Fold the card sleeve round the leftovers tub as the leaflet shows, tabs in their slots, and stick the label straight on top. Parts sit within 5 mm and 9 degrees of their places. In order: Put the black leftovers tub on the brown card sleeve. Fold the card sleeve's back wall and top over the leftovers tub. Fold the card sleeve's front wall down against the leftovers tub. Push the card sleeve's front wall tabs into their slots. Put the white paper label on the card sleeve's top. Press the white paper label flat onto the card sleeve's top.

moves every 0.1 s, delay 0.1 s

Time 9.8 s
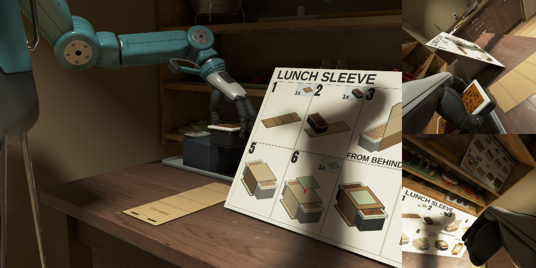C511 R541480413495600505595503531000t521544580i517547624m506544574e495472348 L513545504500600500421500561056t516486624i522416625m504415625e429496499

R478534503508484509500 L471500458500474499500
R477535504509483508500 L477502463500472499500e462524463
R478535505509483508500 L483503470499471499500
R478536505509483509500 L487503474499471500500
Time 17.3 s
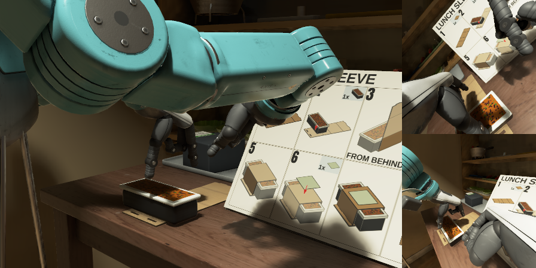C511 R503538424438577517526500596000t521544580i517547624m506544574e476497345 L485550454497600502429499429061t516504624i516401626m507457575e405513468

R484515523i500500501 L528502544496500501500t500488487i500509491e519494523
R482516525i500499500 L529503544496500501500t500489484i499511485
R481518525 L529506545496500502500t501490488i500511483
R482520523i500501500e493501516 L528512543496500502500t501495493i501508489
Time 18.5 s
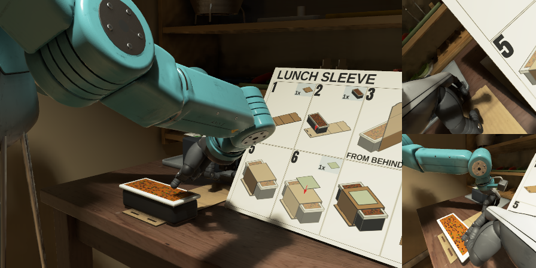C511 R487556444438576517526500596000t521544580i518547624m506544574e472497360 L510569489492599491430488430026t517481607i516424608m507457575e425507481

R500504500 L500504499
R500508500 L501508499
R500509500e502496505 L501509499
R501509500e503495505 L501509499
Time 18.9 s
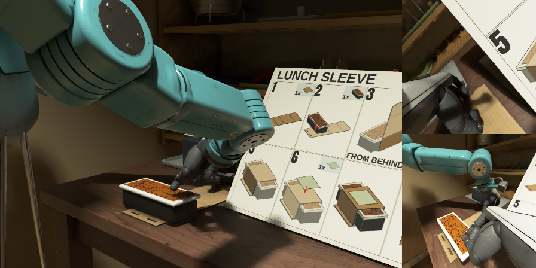C511 R487558444438576517526500596000t521544580i518547624m506544574e471497361 L510571488492599491430488430026t517481607i516425608m507457575e426507480

R501508500e502496506 L500510499
R501508501i499501500e501496505 L499512498
R501508499i499503501e500499503 L497512496
R500508498i499503501e499501500 L495511494
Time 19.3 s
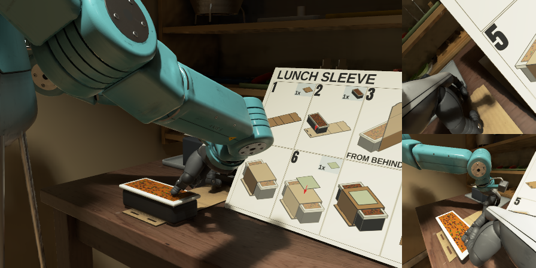C511 R487560444438576518526499596000t521544580i518544623m506544574e473494364 L511572489494600493430491429025t517481607i517426606m507457575e426507479

Ri499503501e499501499 L494511493i500498502
Ri499505502 L494511493i500500502
Ri499507502 L494511493
Ri498508503 L494510493i500504502
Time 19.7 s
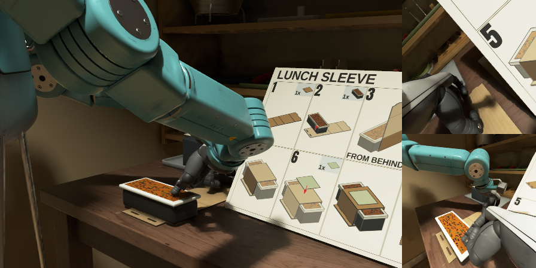C511 R488560445438576518526499596000t521544580i518543623m506544574e473494364 L510572488495600494430492429027t517481607i516421607m507457575e425508479

L497502497i500503501
Ri498507502 L496497497
R500508496i498508503 L496493497
Re501499497 L498489498
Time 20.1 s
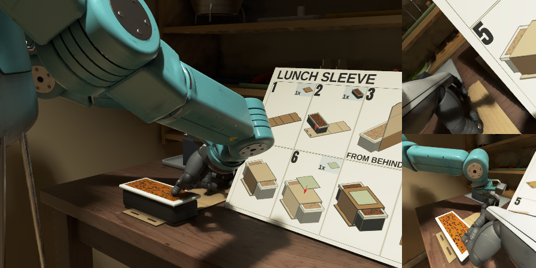C511 R488560445437576518526499596000t521543580i518543623m506544574e473494364 L508573485493599492430489430025t517482607i516425609m507457575e424508479

R499508495 L498488498i500499499
R499508495i498510503 L498488498
R498508495i498511503 L500491500
Re501500496 L502496502
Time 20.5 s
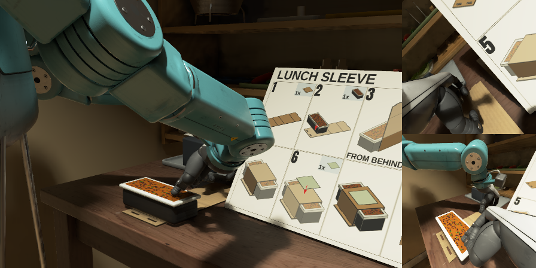C511 R488560444438576518526499596000t521543580i518544623m506544574e474494363 L507568484492599492430489430025t517481607i516425608m507457575e422508479

Ri498511503 L505502505
L508508507
Ri497511503 L506513506
Ri497512503 L503515503
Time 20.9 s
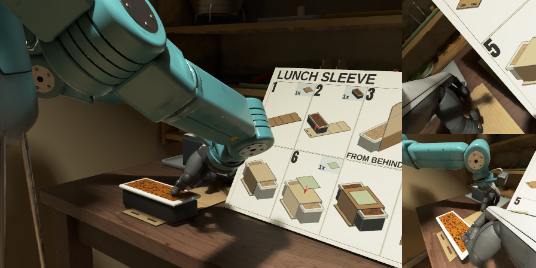C511 R487560444438576518526499596000t521543580i518545623m506544574e475494362 L509568486492599492430488430026t517481607i516425608m507457575e424508480

L501510501
Ri497512503 L501504500
Ri497513503
hold
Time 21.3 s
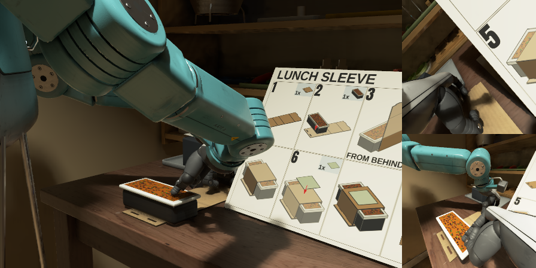C511 R487560444438576518526499596000t521543580i518545624m506544574e475494362 L509572487492599492430488430026t517481607i516425608m507457575e425508479

L501501501
Ri497514504 L502503502
L504505503
L503506503
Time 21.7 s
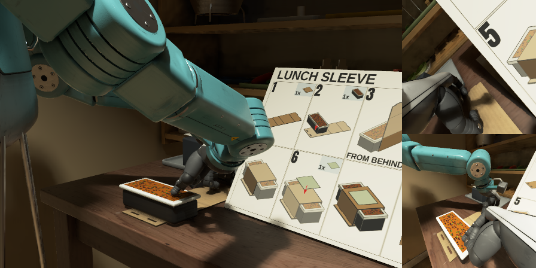C511 R487560444438576518526499596000t521544580i518546624m506544574e475494362 L510573487492599492430488430025t517481607i516426607m507457575e425507479

Ri497515503 L501507502
L499507500
L498506499i499495501
L497504498i499495501
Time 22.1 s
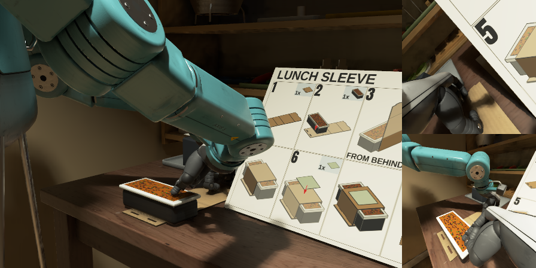C511 R487560444438576518526499597000t521544580i517547624m506544574e475494362 L510574487493599493429490430024t517481607i517428607m507457575e425508478

Ri497515503 L496504497
L496504497i499496502
Ri497516504 L496504498
L497502498
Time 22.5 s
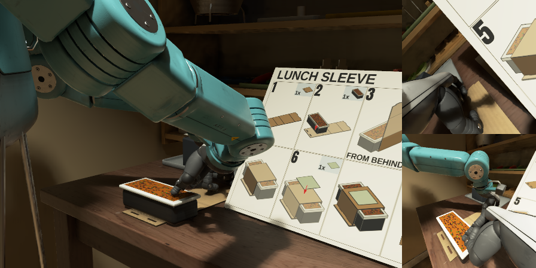C511 R487560444437576518526499597000t521544580i517546624m506544574e475494362 L509574486493599492429490430027t517481607i516423607m507457575e424508478

Ri497517504 L497500499i500500502
Ri497516503 L497498499
Ri497515503 L498496499i500502501
Ri497515503 L499494499i500502500
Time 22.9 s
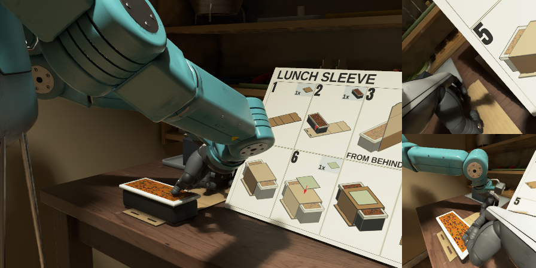C511 R487560444437576518526499596000t521544580i517548624m506544574e475494362 L508573485492599492430489430027t517482607i516422609m507457575e423508478

Ri496516504 L499493499i500502499
Ri497515504
Ri497514504
hold
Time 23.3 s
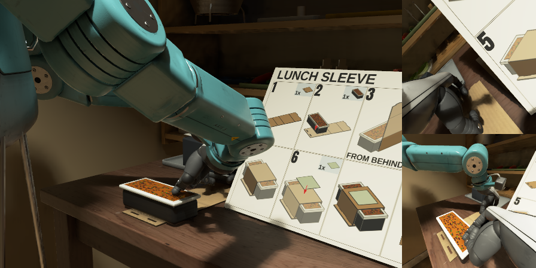C511 R487560444437576518526499597000t521544580i517548623m506544574e475494362 L507570485492599492430488430026t517482607i516424608m507457575e423508479

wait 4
Ri497513504 L501501501
hold
Ri497512504
Ri497511504
Ri498510503
R498509497i498508503 L506501500
Ri498507502 L514502501
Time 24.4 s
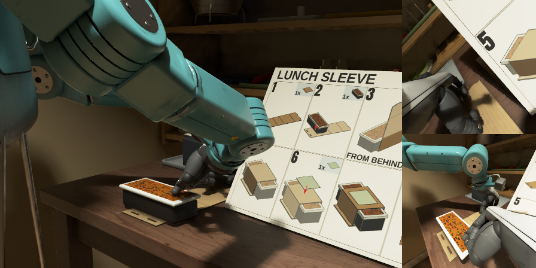C511 R487560444438576518526499596000t521544580i517547624m506544574e475494362 L507570485492599492430488430026t517482607i516424608m507457575e423508479

L518504500
Ri498506502 L516507500
L511509500
L505510499
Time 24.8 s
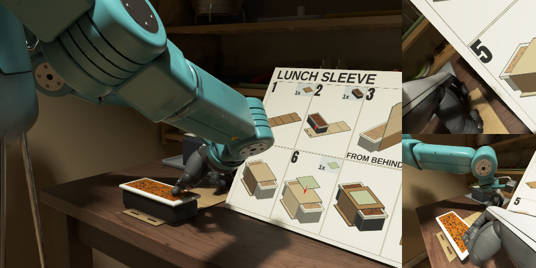C511 R487560444438576518526499596000t521544580i518546624m506544574e475494361 L514572485492599492430488430026t517482607i516424608m507457575e429507477

Ri499504501 L501508499
Ri499505501 L499504498
Ri499504501 L497504496
Ri499505502 L496504495
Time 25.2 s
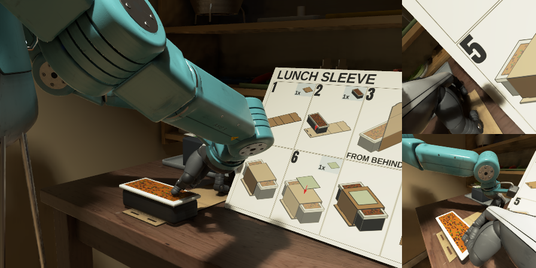C511 R487560444438576518526499596000t521544580i518546623m506544574e475494362 L515574485492599492430489430026t517482607i516425607m507457575e431506476

Ri499504501 L495503495
Ri499503501 L495504495
Ri499502501 L495505496i500503500
hold
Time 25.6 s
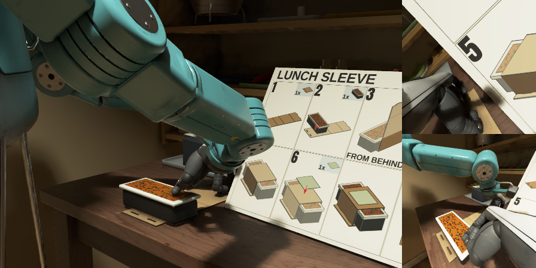C511 R487560444438576518526499596000t521544580i518546623m506544574e475494362 L514574484493599492429489430027t517482607i516422608m507457575e430507475

Ri499502501 Li501505500
Ri499500500 Li501506500
Ri500501500 Li501507500
Ri500501500 L496504497
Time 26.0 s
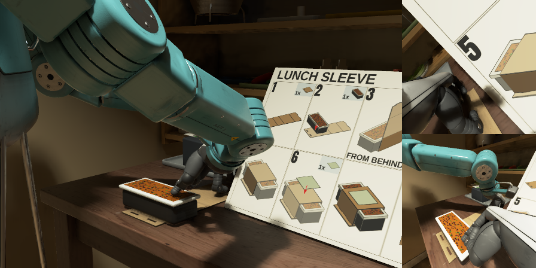C511 R487560444438576518526499596000t521544580i518544623m506544574e475494362 L514574483493599492429490430027t517482607i516422607m507457575e430507475

L495503496i501506501
L495502496
L495502496i500505500
L496503496
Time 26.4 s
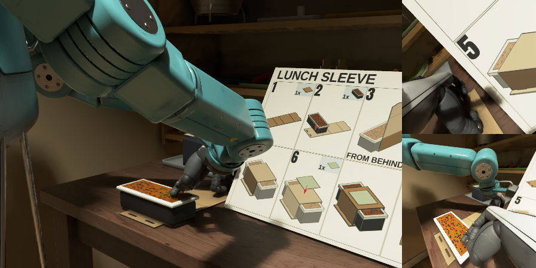C511 R487561444438576518526499596000t521544580i519540621m506544574e475494362 L513574483493599492429489430026t517481607i517424608m507457575e429507475

L497503496
Ri498506503
L497503497
Li501505499
L497502497499500501500i501505498
Ri498507503 L497501496498500502500i501506498
L497500496497500502500e501498503
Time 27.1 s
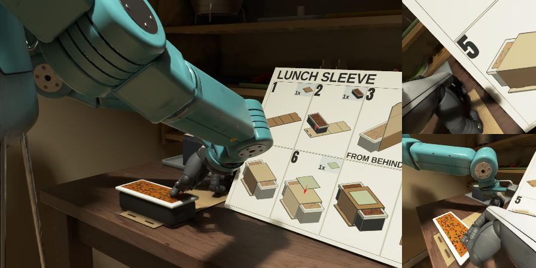C511 R487561444438576517526500596000t521544580i519538620m506544574e475494362 L513574482492599492430489430026t517481607i516424608m507457575e428508475

Ri498508504 L498498497497500503500e502497504
Ri498509504 L498496497497500504500
Ri498510504 L498496497496500504500
L498495497496500504500i501507498
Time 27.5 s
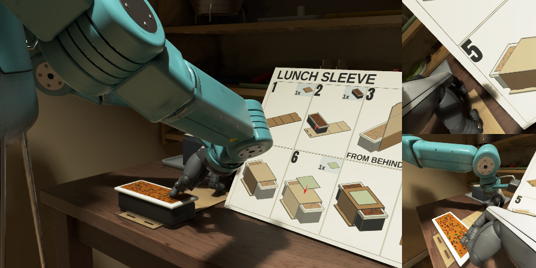C511 R487561444437576517526500597000t521543580i519537620m506544574e474494362 L512573482489599488430484430026t517481607i516424608m507457575e430506476

Ri497512504 L498494496496500504500
Ri497513504 L497496496i501508497
Ri497513504 L497499496
Ri497514504
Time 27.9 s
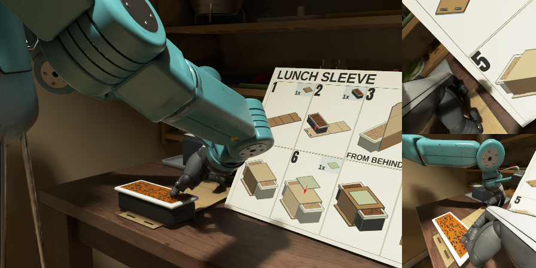C511 R487560444437576517526500597000t521542581i519540621m506544574e475494362 L512570482485598484431478431026t517481607i516423608m507457575e431506477

Ri497515504 L498502496499501501500
Ri497515504 Li501509498
Ri496516504 L498502496499500501500
Ri496517504 L498499496497500503500
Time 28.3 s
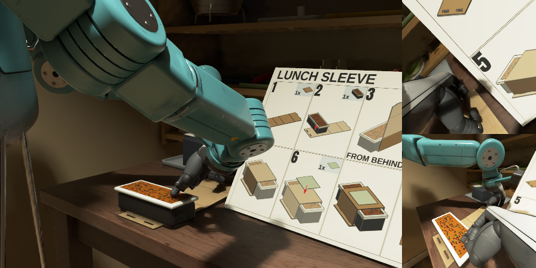C511 R487560444437576517526500597000t521542581i518541622m506544574e475494362 L512569482484597484431477431026t517481607i516424607m507457575e431506478

Ri496517505 L497493496494500506500
Ri496518505 L496488495491500508500i501509498
Ri496519505 L496484494490500510500
Ri496521505 L495482493489500511500
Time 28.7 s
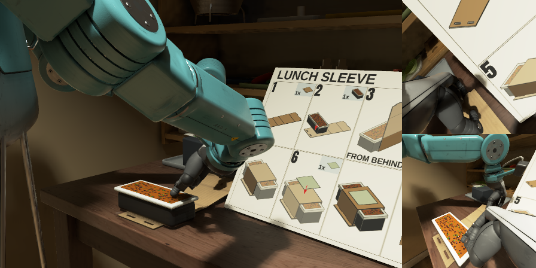C511 R487560444437576517526500597000t521543581i518541622m506544574e475494362 L512566481478595477433468433026t517481607i516424607m507457575e434504479

Ri495522505 L494481491489500511500i501509498
Ri495522505 L492482489490500510500
Ri495522505 L491483488491500509500i501507500
Ri496520504 L489485486493500507500i500504501
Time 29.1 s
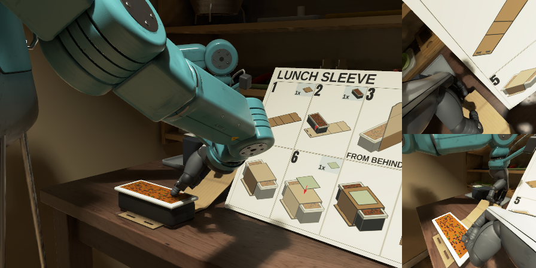C511 R487560444437576517526500597000t521543581i518544623m506544574e475494361 L510556479466587464439450438024t517481607i517428605m507457575e439501480

Ri496520504 L489485489i499496502
Ri496520504 L486488490500499500500i499493502
Ri495521504 L483489490504499497500i499493501
R499508499499501499500 L481491489507499494500
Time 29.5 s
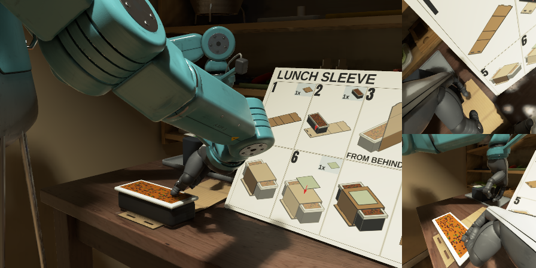C511 R487560443437576517526499597000t521543580i518545623m506544574e475494361 L504549473462583460442444440024t517481607i517429607m507457575e436503479

Ri495522504 L479492490508499492500
L479494491509499492500
Ri495523504 L481496493509500492500
L485497494507500494500
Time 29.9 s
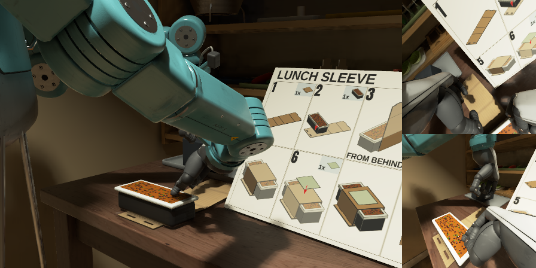C511 R487560443438576518527499596000t521544580i518545624m506544574e475494361 L495546469473591470438459433026t517481607i516425607m507457575e424508478

Ri495524504 L490498496505500496500
L495500499
Ri495524504
R498509499i495525504 L501501501500500500500
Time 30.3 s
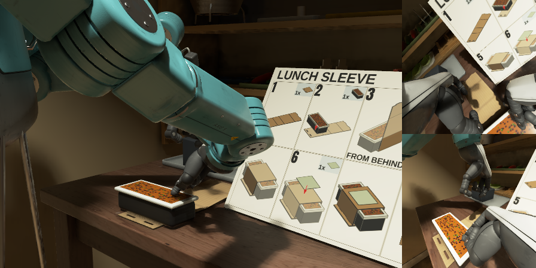C511 R487560443438576518527499596000t521544580i517546624m506544574e475494361 L490545467479595477435469430026t517481607i516425607m507457575e416510478

hold
hold
L508506506501500499500
Ri495525504 L516512512502500498500e507497506
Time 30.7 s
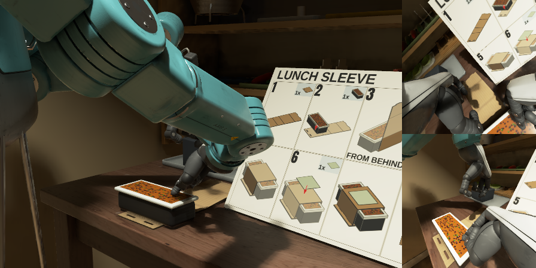C511 R487560443438576518527499596000t521544580i517547624m506544574e475494361 L491545468480595478435470430026t517481607i516425607m507457575e416510478

L524518517503500497500
L529521520504500496500
L532523522504500495500
L531525523504500495500
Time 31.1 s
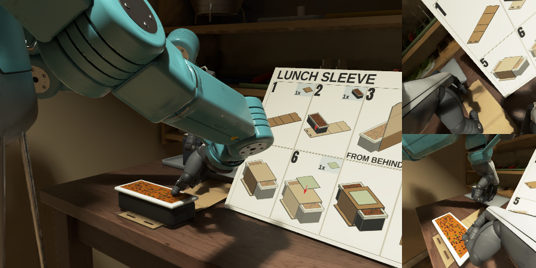C511 R487560443438576518527499596000t521544580i517548624m506544574e475494361 L502553475484597483434477429026t517481607i516425607m507457575e421508480

L525526519504500496500
L519525514
L512524508
L507522504501501499500
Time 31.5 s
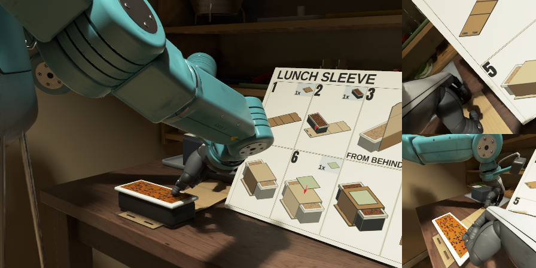C511 R487560443438576518527499596000t521544580i517548625m506544574e475494361 L512564482488598487433482428026t517481607i516425607m507457575e428506479

L504520501
L502517501
L501513500
L500510499
